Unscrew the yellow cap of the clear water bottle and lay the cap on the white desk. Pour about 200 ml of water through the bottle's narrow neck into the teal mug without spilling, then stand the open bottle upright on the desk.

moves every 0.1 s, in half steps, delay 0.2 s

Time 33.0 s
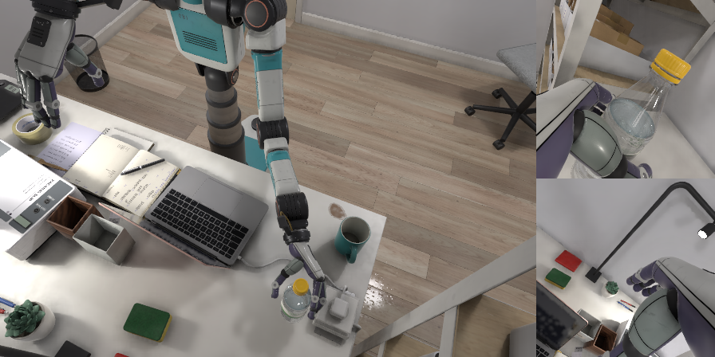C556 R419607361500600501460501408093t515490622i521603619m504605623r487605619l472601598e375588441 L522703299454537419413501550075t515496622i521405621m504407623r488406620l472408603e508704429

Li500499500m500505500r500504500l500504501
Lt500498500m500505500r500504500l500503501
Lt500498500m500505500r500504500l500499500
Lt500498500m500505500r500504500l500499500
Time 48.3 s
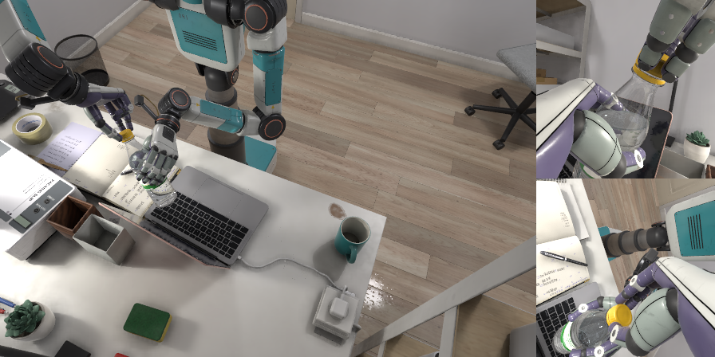C556 R417655386539586468512530595023t515528621i523564623m506568623r492531577l482532569e361595446 L427679371445547431450548572041t516479622i521422623m504424623r487419620l472420607e504711447

Rt506541478i497480493m499476489r500499496l502500496
Rt505538481i497482494m499477490r500499496l501499496
Rt504531486i497487496m500482492r500499496l501499496 Ll501500500
Rt503521493i499492498m501488496l501500498 Ll501499500
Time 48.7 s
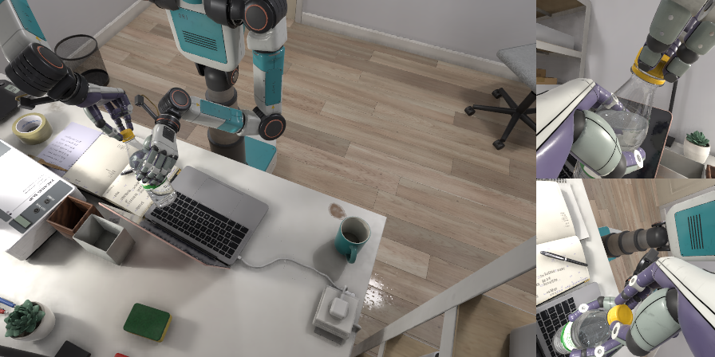C556 R417655386539586468512530595021t514529621i523563622m505568623r492530572l483531564e361595446 L427679371445547431450548573041t516479622i521421623m504424623r487418620l473420606e504711447

Rt501507498i500497499m499496499r500500501l500501501
Rt500500499i500499500m499500500
Rt500500499i499500500m499501500r500501502 Lt502459482l500503501
Ri499500500
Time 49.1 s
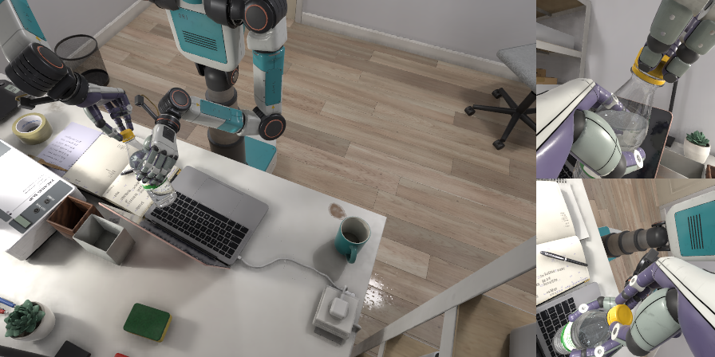C556 R417655386539586468512530595024t514528622i524564622m506569623r492529571l484531562e361595446 L427680371445547431450547573041t515479622i521421623m504424623r487418620l473418606e504711447

Rt500501500i500501500m499501500l500500501
Rt500498500i500502499m499503499 Ll500504501
Rt500495500i500505500m500504499r500500502l500500502
Rt501496500i500507500r499501503l499500502
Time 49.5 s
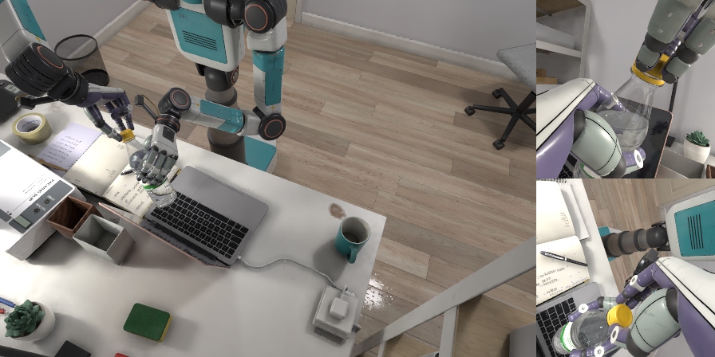C556 R417655386539586468512530595027t514526621i523566623m505570624r492530572l483531563e361595446 L427680371445547431450547573041t515479622i521421623m504424623r487418620l473419607e504711447

Rt501498500i500505500m501501500l499501504
Rt501501500i500502500m501498500r499501504l499501506
R504498501
R506498500l500501502
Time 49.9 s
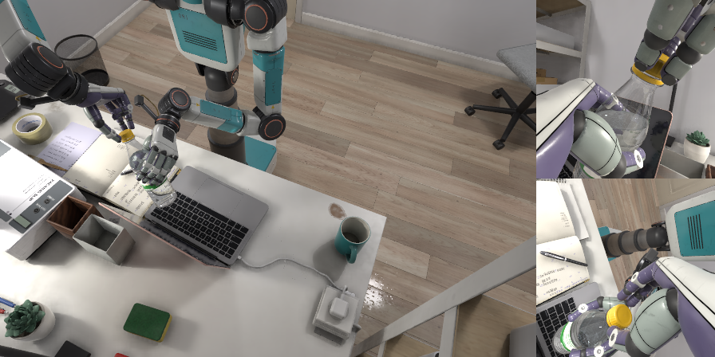C556 R417655386539586468512530595036t515522621i523572623m505573623r491531575l482532566e361595446 L427680371445547431450547573041t515479622i521421623m504424623r487418620l473419607e504712447

Rl500501502
hold
Ri500501500m501499500
Rt500504500i500497500m501496500
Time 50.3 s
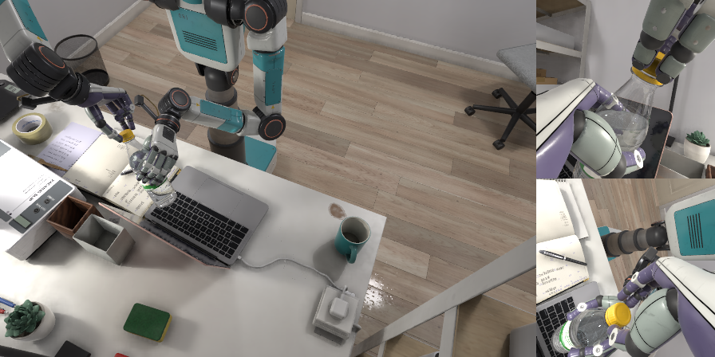C556 R418655386539586468512530595033t515523621i523572623m506571623r491531578l482532570e362594445 L427680371445547431450547573041t515479622i521421623m504424623r487418620l473419607e504711447

Ri500494500m500496500
Ri500492500m500496500
Rt500498500i500497500m500501500
Rt500501500i500502500m500499500
